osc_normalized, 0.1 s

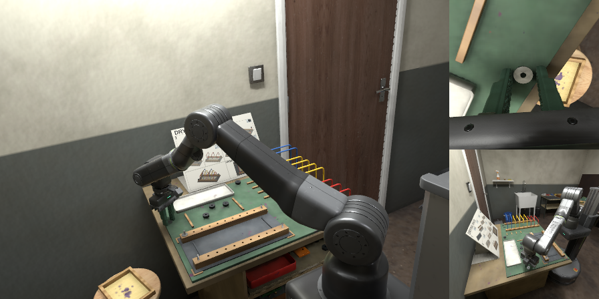R 670 312 22, 0 0 -100, -54 84 0, 27. Base. Camera -362 469 690, 86 -35 -37, -41 -91 -10

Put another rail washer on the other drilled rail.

[0.000, 0.000, 0.000, 0.000, 0.000, 0.000, 0.57, 0.000, 0.000, 0.000]
